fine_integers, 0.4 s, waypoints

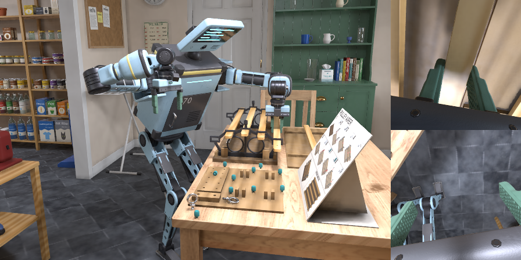R 402 -380 1007, 0 0 -100, 0 -100 0, 110. L 542 172 845, 0 0 -100, 81 59 0, 29. Base. Camera 1524 -1217 1250, -73 64 -23, 66 75 -2
40169,-37973,100676,31412,0,17,11000,54184,17153,84534,14262,27975,48,2933,0,0,0

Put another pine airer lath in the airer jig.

40167,-37979,100675,31413,2,21,11000,52738,19126,84567,14257,27963,-2,142,-9,-4,0
